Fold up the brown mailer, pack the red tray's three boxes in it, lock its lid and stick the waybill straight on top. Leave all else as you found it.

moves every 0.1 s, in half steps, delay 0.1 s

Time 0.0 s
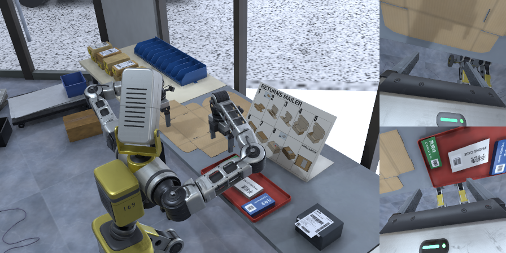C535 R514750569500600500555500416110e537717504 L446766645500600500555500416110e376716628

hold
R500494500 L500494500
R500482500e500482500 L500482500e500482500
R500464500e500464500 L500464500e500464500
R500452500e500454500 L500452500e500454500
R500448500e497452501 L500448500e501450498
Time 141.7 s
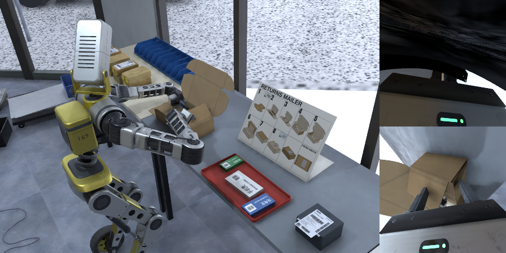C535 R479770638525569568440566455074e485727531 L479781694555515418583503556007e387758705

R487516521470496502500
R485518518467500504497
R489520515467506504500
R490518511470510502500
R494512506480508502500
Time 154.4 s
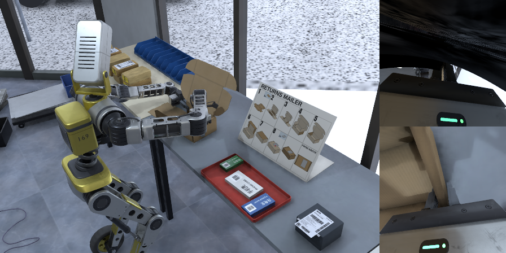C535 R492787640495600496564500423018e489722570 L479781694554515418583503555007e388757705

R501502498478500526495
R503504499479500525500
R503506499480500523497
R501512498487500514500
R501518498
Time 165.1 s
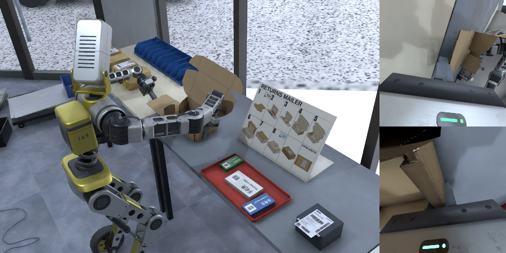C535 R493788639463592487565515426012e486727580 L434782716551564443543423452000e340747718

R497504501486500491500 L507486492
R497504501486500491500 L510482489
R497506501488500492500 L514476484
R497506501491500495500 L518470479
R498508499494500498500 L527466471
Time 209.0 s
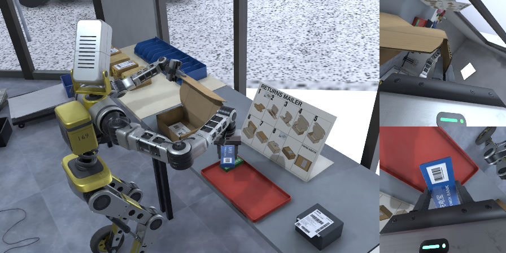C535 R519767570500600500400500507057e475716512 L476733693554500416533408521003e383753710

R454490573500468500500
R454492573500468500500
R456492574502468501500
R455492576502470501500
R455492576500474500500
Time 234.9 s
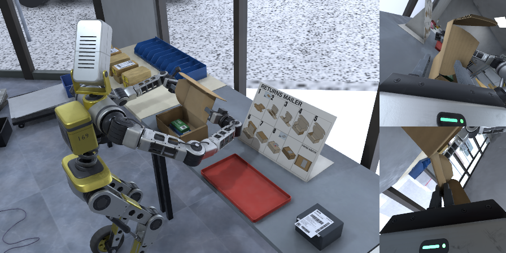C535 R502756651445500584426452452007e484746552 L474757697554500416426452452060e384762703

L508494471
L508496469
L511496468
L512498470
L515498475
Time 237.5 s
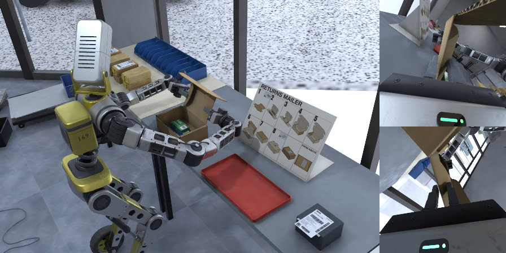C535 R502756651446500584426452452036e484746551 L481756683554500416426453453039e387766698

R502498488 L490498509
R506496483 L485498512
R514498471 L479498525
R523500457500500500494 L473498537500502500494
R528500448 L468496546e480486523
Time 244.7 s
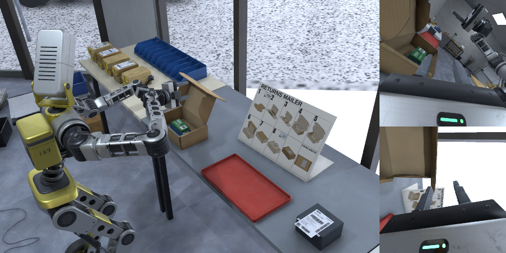C535 R481716631569519570494405531050e455707521 L438755673555501416426453452050e347764681

R515504501498510506495 L502480511537492504495
R515504501498510506494 L502480511537492504494
R515504499498510506500 L502480511535492503500
R516506497498510506500 L502478513535492503500
R515506499498510506500 L502478513537492504500
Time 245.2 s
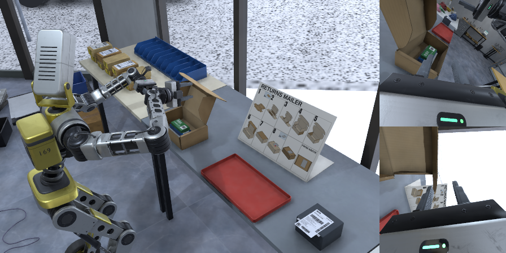C535 R486717630574524563502406533047e455706524 L439749676560529426432470433047e344758687

R515506499497510508500 L502478513537492504500
R515504501497510508503 L502480513535492503503
R515504499498510506497 L504478514535492501500
R513504498498508506500 L506480515537492502495
R515506499498510506500e500490513 L506480513537492504494
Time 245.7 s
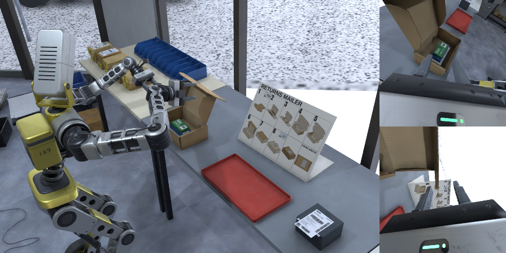C535 R490719630578529556511407534044e455705528 L440744680564553445438493422050e343750693

R515506499498510506500 L511482512535492503500
R515506501498510506500 L515484511535492503500
R515504499498510506500 L517484512537492504500
R515504499498510506500 L517484512537492504500
R513506498498508506503 L515484511535492503500
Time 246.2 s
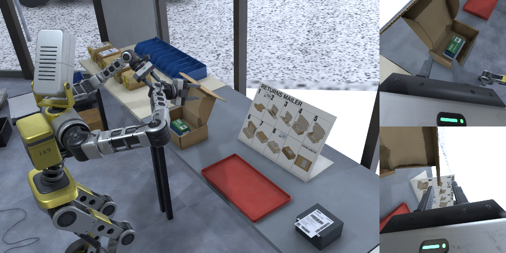C535 R494720630581535548519408534044e455703531 L443739683565570471444519419044e346741695

R513506500498508506497 L515482511535492501497
R513506498498510506500 L515482511537492502500
R515504499498510506497 L517482512537492504506
R515504499498510506500 L517480512535492503500
R513506500498510506500 L516482514535492503500
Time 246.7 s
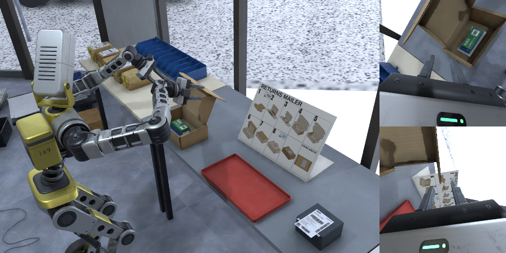C535 R498722630582540540527410534040e455703535 L447734686564577500449543426040e352733695

R513506500498510506500 L518484515537492504500
R515506499497510508500 L522486516537492504500
R516506497497510508500 L526486517535492501503
R513504498498510506503 L526488517535492501500
R513504500498510506500 L526486517537492504496
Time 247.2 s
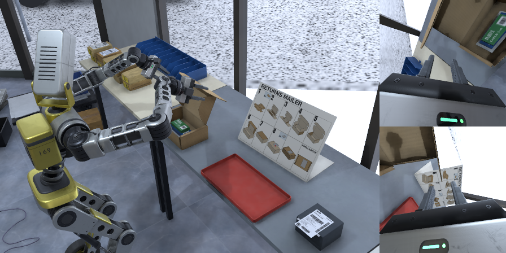C535 R502723629583546532536412533040e455702540 L453730691561573530452565440043e359726693

R513504500498508506494 L527486515537492504494
R513506498498508506500 L527486515535492501500
R513506498498510506497 L526486517535492501500
R515504499498510506500 L526484517537492504500
R513504500498508506500 L525484513535492503500
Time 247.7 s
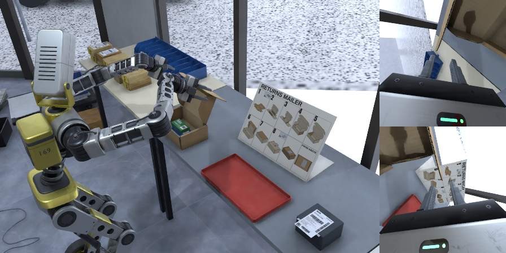C535 R505724629583551524543415531035e455702544 L460726695556560558454580462037e367721688

R507504498501506504500 L515492507521494501503
L506498502
R500498500 L499500502
L500500500500500500496
hold
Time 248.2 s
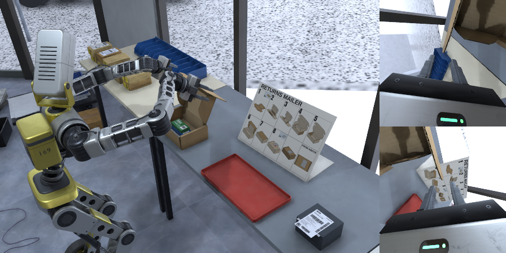C535 R506725629582553521546416529035e455702546 L463725697553552567454584470040e371719685

hold
hold
R514510509498500499495 L514512509500500500494
R530522518498500499490 L528522518500500500489
R535530522500500500500 L533528522
R533526522501500498494 L531524521500502500495
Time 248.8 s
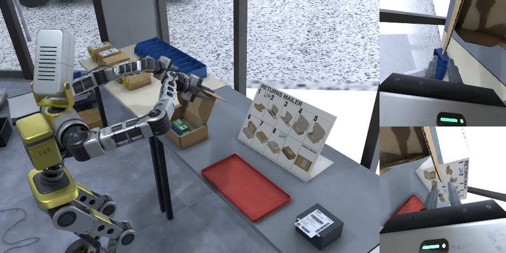C535 R510727631583553520546416530025e454703549 L466727699553552567454584470025e372720684

R531524521 L532524519
R529522520 L530524518
R520516511 L519516513
hold
hold
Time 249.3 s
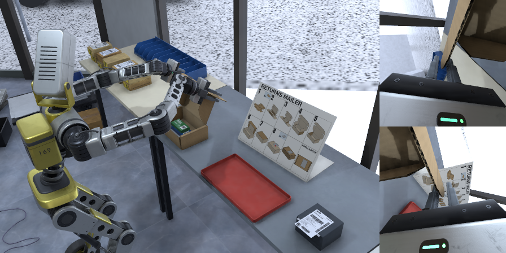C535 R517733636583552520546416530019e454707555 L473733704553553567454584471020e376721680

R500498500500500500480 L498500499500500500480
hold
R499500502
hold
hold
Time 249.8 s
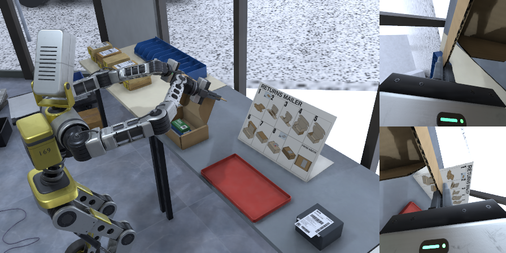C535 R517733636583552520546416530002e454707555 L473733704553553567454584471002e375722681

R500498500502500501500
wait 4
L503500499
R500496500
hold
L502502501
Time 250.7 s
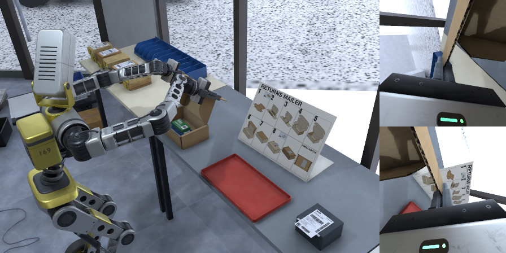C535 R518733636583552520546416530002e454707555 L474733703553553566454584471002e376721680

hold
R497500501502500501500e498492499 L500502500499498497500
R494504500512506508500 L498506499490490492500e503496499
R492508499523516514500 L497510497479482487500
R489510501528518518500 L495510496473478485500
R489512501528520518500 L494512494474478483500
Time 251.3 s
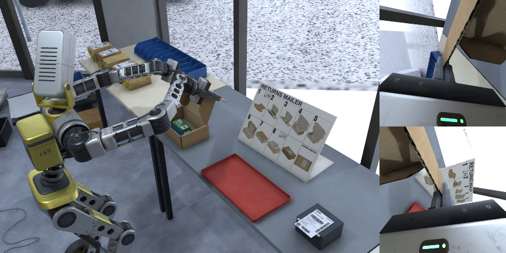C535 R517734635582555519551417520002e453707555 L473734703552555565460583461002e376721680

R489512501528520518500 L496512492474478483500
R489512501528520518500 L497512491472478482500
R489510502530520518500 L497512491472478482500
R489510502530520518500 L499510491472478482500
R488510504528520518500 L499510489472478482500
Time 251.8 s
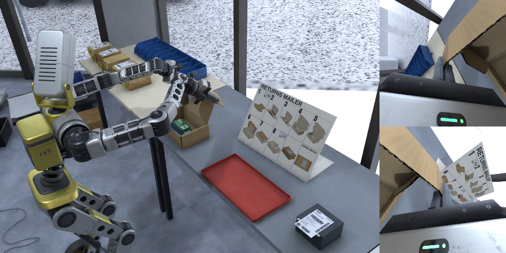C535 R515737635576562519565425488002e454710556 L472737701549563560484575436002e377724679

R488510504528518518500 L499510489474478483500
R487508506528518518500 L499510489474478483500
R489506507527520520500 L501510490472478484500
R489506507527520520500 L502508488472478484500
R489508507528520518500e501504496 L504508489474478483500
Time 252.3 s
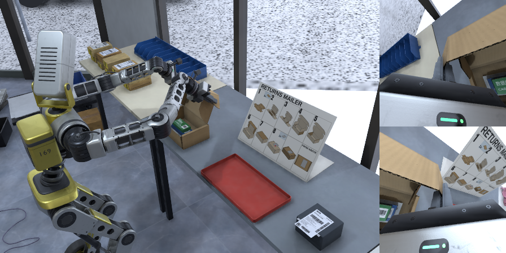C535 R512739636569569521571443458002e454713557 L472739698549569553509556418002e378727677

R489506507528520516500 L504508489474478483500
R489504509528520518500 L504506489474478483500
R489504509528518518500 L504506489474478483500
R488504511528518518500 L504506489474478483500
R490502511528518518500 L506504489474478483500
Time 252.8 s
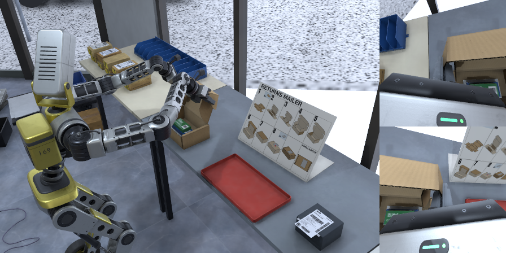C535 R509741638562574527567468433002e454715556 L473741695551574545533531411002e379729676

R490502511528520518500 L506504489474478483500
R490500511526520517500 L508502490474480483500
R492500510524518517500 L507502492476480483500
R496500507515510511500 L504502495484486490500
R497500501
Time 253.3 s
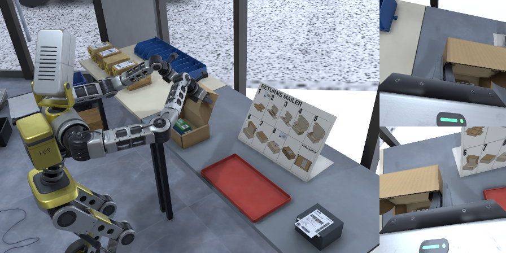C535 R507742641556575534555497417002e454718556 L474742692555575536552503415002e379732674

hold
hold
R486494491503500499500 L487496494503500497500
R472490482503500497500 L475492485504500495500
R465490478504498495500e510500459 L468490481504500493500
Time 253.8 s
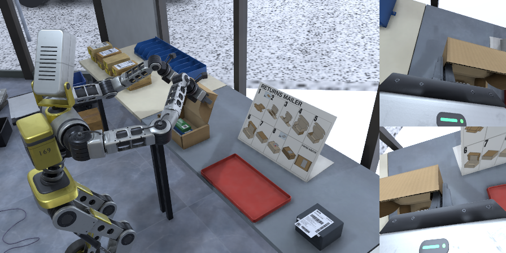C535 R505741641557574536554500416002e454719555 L473741690556574536554500416002e379733674

R467492478504498495500 L468494483504498493500
R467494478503498497500 L466496482506498496500
R467494480503498497500 L467496480506498496500
R467498480505498497500 L467500480504498495500e476518515
R465500478505498497500 L467502480504498495500
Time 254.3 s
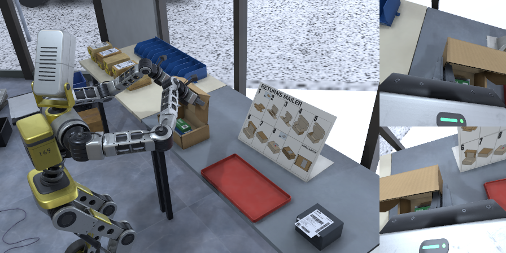C535 R496739635561570538554499416002e456720545 L464739685560570539554500416002e373740678

R465502478504498495500 L467504480504500493500
R465504478504498495500 L466504482506500494500
R467506480506498496500 L467508480506498494500
R468508481506498496500 L467510480504498493500
R468512481504498495500 L468514481504498493500
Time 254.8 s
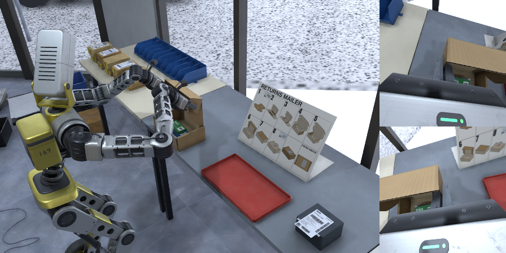C535 R487740629565564541554500416002e457722537 L455740679565564541554500416002e367745681

R468516481503498497500 L468518481504500495500
R468520481503498497500 L468522481504500495500
R468524481503498497500 L470526482503498497500
R470528482503498499500 L472530484503498497500
R474530483500498500500e498508480 L475530485503500499500
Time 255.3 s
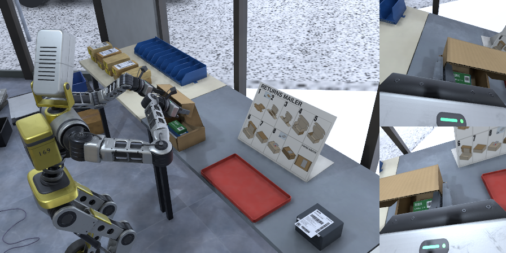C535 R479743624570556545554500416002e456726531 L447743673570556544554499416002e360752683

R484526490 L485526493e486510504
R497518497
hold
hold
L503512503
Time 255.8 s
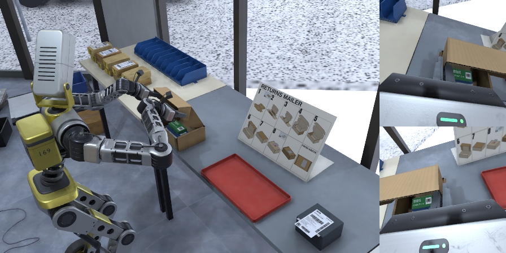C535 R476745622571554545554500416002e456727528 L444745672571554545554500416002e356755683

R495510496499498504500 L496510499499498504500
R479508487 L480510489499498502500
R469510479500498500500 L470510482502498501500
R469514479503498499500 L470516482503498497500
R470522482503498497500 L472522482504498495500
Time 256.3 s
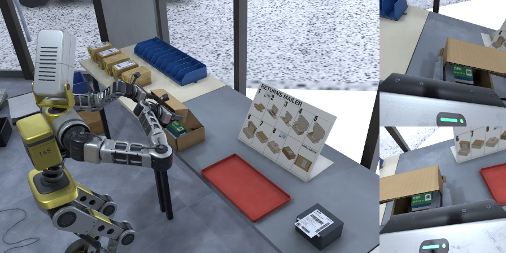C535 R471747619572553545554499416002e456728527 L439747668571553545554500416002e355756683

R472528484503498497500 L473530485504500495500
R473532485503498497500 L473532485504500495500
R475534485503498497500 L475534487504498495500
R479532487503498497500 L479532489504498495500
R483530488501498496500 L484528490503498497500
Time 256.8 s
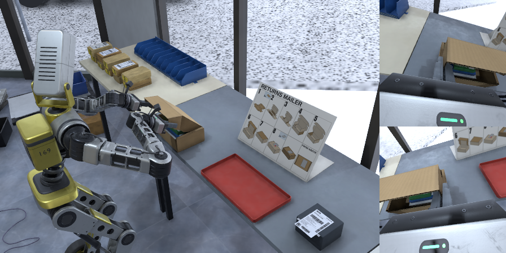C535 R464754614575547548554500416002e454734523 L432754664575547547554500416002e347762683

R486526491501498498500 L485524493503500497500
R486526491502498501500 L487524494
R489520494502498501500 L491520495501498498500e487504500
hold
hold
